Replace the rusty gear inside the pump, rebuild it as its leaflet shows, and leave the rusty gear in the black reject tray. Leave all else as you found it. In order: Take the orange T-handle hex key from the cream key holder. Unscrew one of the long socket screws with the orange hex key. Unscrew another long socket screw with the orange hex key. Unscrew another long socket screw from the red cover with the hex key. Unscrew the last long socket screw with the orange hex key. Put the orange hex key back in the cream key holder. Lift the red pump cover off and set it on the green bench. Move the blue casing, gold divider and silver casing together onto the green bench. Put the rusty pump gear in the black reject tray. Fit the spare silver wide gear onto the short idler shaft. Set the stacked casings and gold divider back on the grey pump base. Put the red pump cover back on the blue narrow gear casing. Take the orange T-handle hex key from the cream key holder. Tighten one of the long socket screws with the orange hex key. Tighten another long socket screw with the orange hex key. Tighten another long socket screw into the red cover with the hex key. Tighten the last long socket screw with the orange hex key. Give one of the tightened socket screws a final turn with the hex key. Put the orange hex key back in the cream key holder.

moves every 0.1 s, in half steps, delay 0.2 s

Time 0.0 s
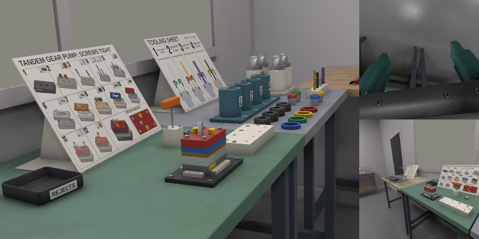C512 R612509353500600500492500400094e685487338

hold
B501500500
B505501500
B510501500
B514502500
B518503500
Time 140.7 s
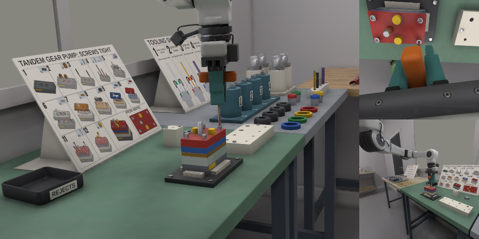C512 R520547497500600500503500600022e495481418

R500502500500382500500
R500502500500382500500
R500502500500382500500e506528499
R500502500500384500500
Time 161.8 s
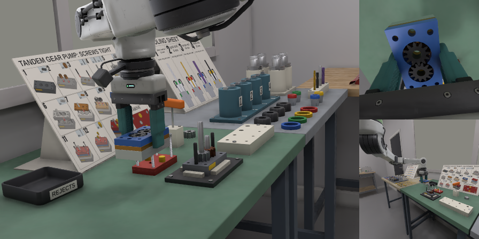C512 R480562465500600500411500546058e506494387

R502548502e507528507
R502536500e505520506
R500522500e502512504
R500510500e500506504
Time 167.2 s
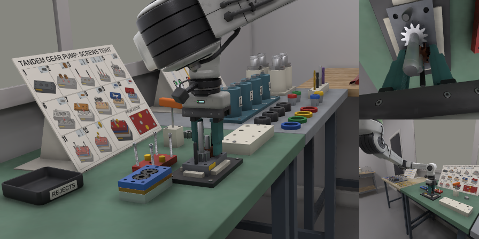C512 R513574494500600500411500546034e501505413

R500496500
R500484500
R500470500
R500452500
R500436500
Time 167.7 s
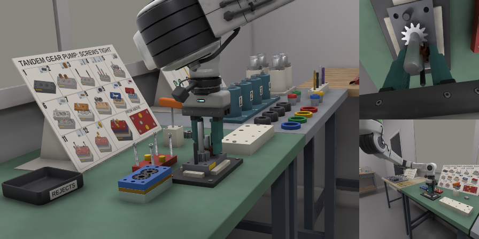C512 R513572494500600500411500546033e501504413

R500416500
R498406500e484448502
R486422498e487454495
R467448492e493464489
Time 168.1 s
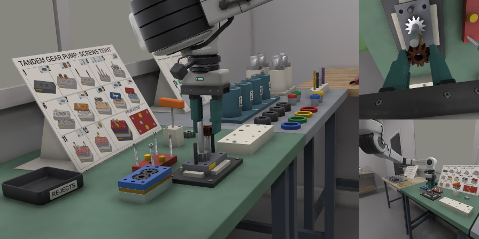C512 R513559494500600500411500546033e499498413

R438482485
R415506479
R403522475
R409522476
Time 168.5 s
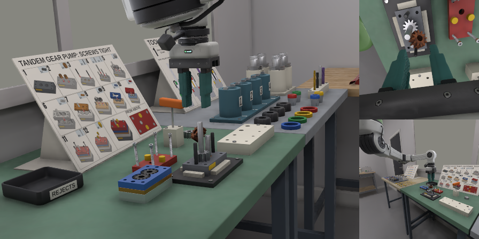C512 R503548492500600500411500546027e498491409

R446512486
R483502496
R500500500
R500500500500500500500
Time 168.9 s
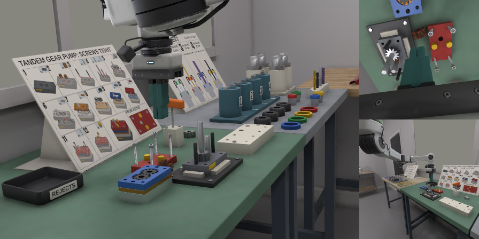C512 R488551488500600500411500546000e498492406

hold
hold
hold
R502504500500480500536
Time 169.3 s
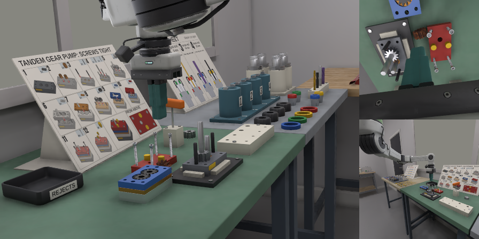C512 R488551488500600500411500547000e498492406

R502508500500456500500
R502512500500440500500
R502514502500430500500e504518502
R502518502500426500500e504518504
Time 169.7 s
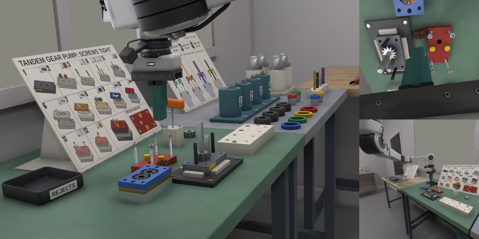C512 R488552488500600500405500532000e499493406

R502516502500426500500
R502516500500424500500
R500516500500424500500
R502516500500426500500
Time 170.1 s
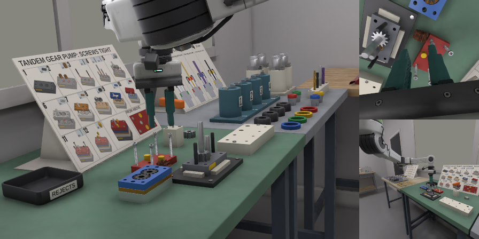C512 R489556488501600500404501473036e500499406

R502516502500426502500e508524503
R502516502500426500500e506520503
R502516502500428500500
R502514500500442500500
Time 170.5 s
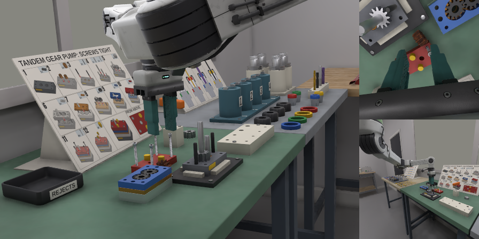C512 R489560488500600500428500431036e502504407

R502508500500458500500
R500504500500478500500
hold
hold
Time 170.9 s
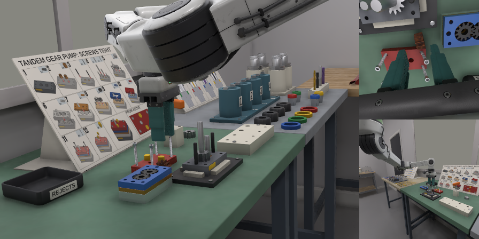C512 R489563488500600500464500407036e504509407

R502498500500500500500
hold
R500500500
R500504500
R500520500
R498540500
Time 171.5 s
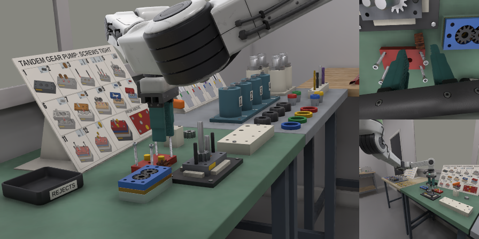C512 R489563488500600500467500406036e504509407

R498556500
R500560500e510520503
R502552500
R500538500
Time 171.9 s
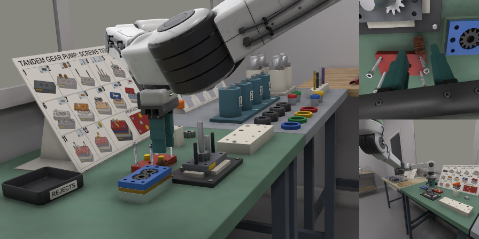C512 R489570488500600500467500406036e506513407

R500520500
R500506500
hold
hold
